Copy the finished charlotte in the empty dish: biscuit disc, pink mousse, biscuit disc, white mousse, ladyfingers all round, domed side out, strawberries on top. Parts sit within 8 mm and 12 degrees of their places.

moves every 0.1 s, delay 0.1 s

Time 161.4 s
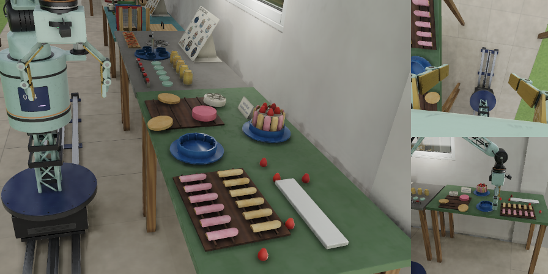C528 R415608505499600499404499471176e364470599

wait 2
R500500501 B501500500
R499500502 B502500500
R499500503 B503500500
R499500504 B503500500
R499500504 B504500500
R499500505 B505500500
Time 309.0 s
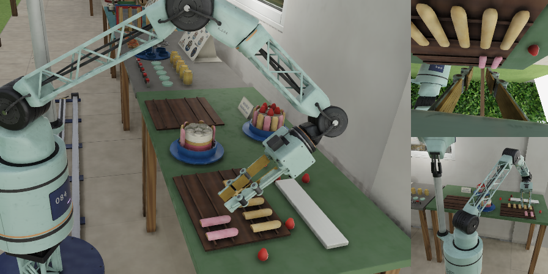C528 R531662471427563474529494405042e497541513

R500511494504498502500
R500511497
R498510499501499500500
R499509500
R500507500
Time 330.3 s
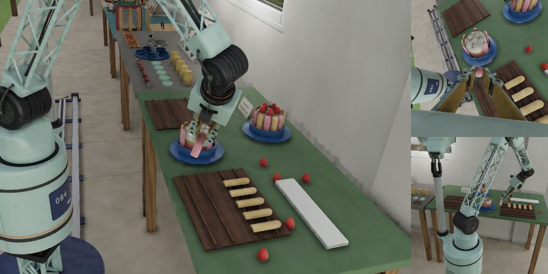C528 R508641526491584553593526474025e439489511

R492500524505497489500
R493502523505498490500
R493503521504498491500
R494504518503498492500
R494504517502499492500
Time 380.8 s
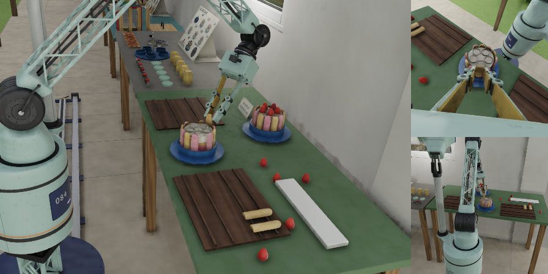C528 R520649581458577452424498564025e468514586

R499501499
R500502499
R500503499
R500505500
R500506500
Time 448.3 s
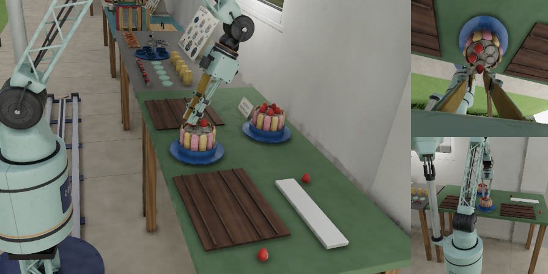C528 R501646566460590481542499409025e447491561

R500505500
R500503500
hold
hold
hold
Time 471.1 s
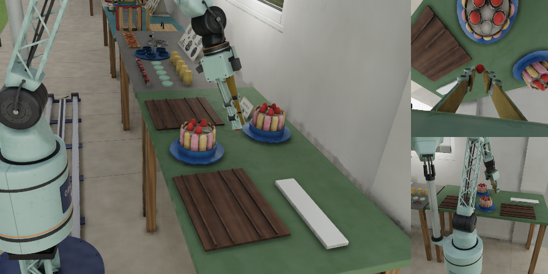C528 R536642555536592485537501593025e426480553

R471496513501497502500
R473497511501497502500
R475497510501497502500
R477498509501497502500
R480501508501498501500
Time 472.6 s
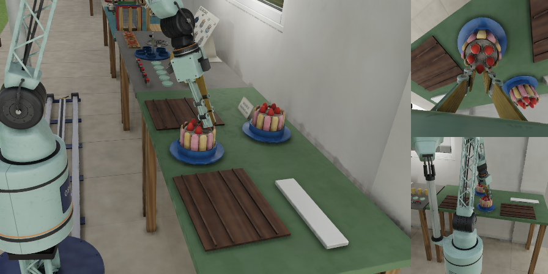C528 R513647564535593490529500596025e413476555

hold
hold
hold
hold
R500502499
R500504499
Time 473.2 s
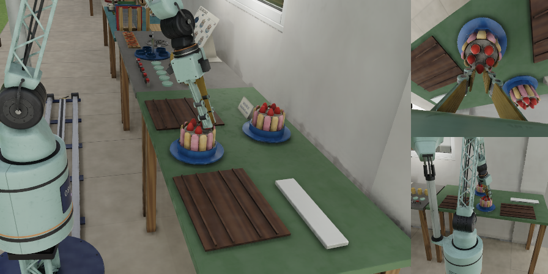C528 R514648564536593490529500596025e413476556

R501505499
R501505500
R500504500
R499503500
R499502499
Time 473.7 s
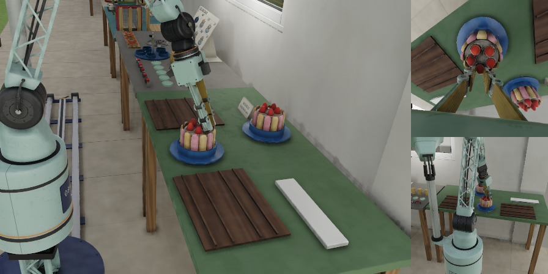C528 R514650564535593490529500596025e416477556

hold
hold
hold
R500500500500500500505
hold
hold
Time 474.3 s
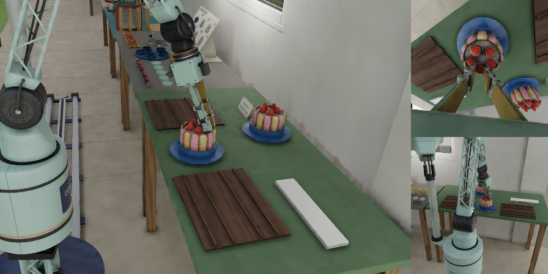C528 R514650564536593490529500596027e416477556

hold
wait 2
R501496500
R501490500
R500483499
R500476500500500500511
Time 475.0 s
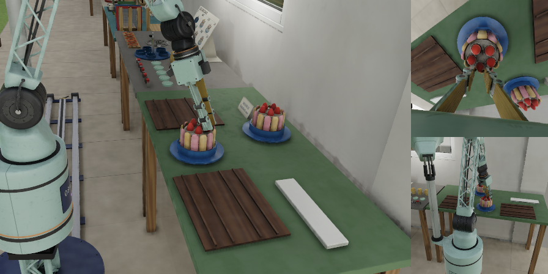C528 R514648564536593490529500596030e414476555

R501469500
R501466500500500500533
R501464500
R500464501499500500540
R499467501499500500529
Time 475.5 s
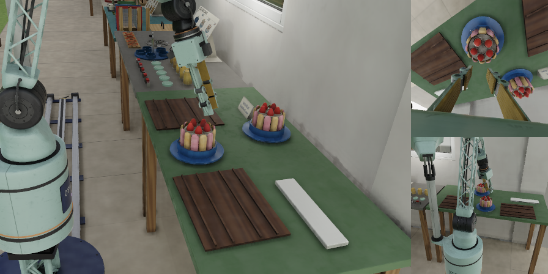C528 R514632564536593490529499596054e401472552

R499470501500500500529
R500474501
R500477501500500500512
R500482500
R500486499500500501504
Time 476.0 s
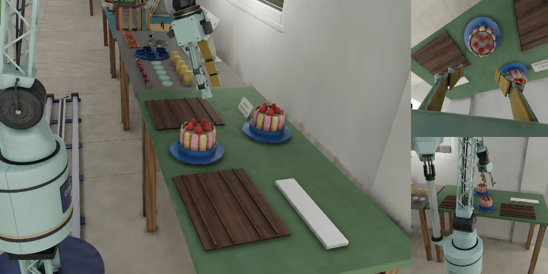C528 R514615564536593490528499596106e389470549

R501491499
R501494500
hold
hold
hold
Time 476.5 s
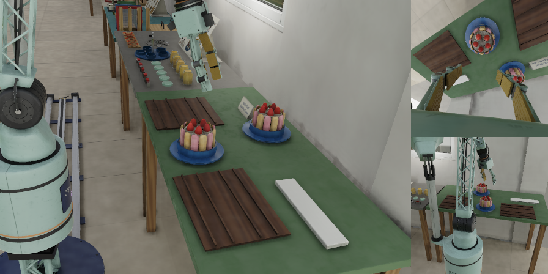C528 R514610564536593490528499596110e387469549

hold
hold
hold
hold
hold
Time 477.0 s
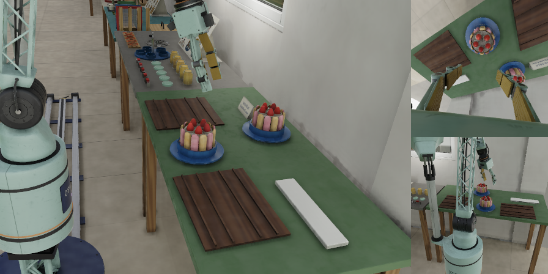C528 R514610564536593490528500596110e387469549

hold
hold
hold
hold
hold
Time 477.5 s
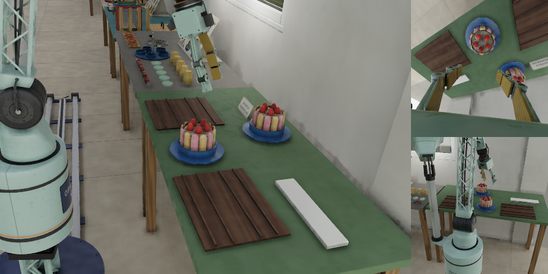C528 R514610564536593490528500596110e387469549

done
